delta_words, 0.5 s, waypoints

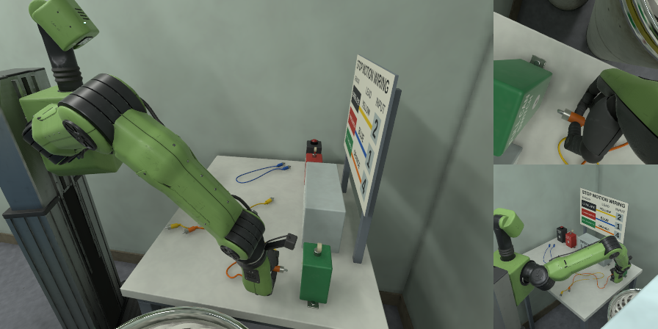R 56 505 462, 38 50 78, -15 87 -48, 3, tips 18 34 106, 18 57 108, 6 45 63, -10 43 55. Base. Camera 1406, -1 45 89, 100 2 0

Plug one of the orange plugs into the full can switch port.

R right 21 down 1 near 5 tipnear 4 ccw 1 tipright 1 close 3t501507497i502493496m500500500r500500500 B500500500
